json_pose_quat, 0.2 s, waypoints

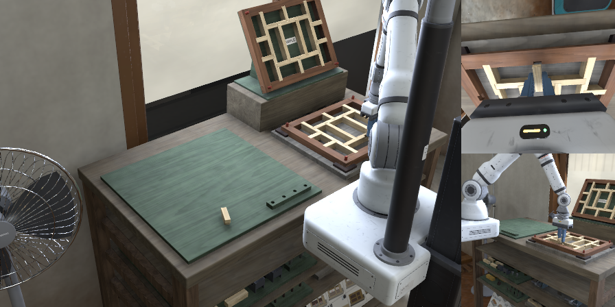R 428 -378 67, 0 -1 -100, -1 100 -1, 15. Camera -490 996 996, 65 -53 -54, -63 -78 1
{"arm": {"position": [0.428, -0.378, 0.067], "rotation": [0.000, 0.007, -1.000, 0.003], "gripper": 0.015}}

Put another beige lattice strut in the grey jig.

{"arm": {"position": [0.428, -0.377, 0.064], "rotation": [-0.004, 0.006, -1.000, 0.006], "gripper": 0.000}}
